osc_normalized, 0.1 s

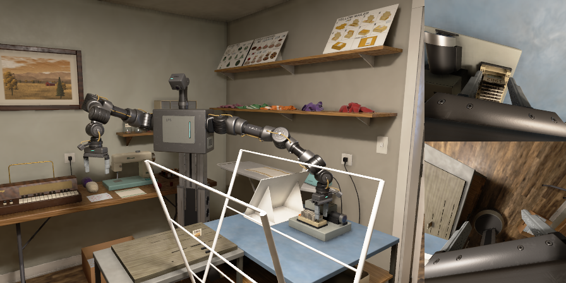R 580 -255 1146, 0 0 -100, 0 -100 0, 110. L 237 846 909, 0 -1 -100, 79 -61 0, 56. Base. Camera 1836 760 1502, -94 -30 -14, -30 95 0

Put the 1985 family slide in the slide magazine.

[0.000, 0.000, 0.000, 0.000, 0.000, 0.000, -1.00, 0.071, -0.083, 0.033, 0.000, 0.000, 0.000, -0.02, 0.000, 0.000, 0.000]
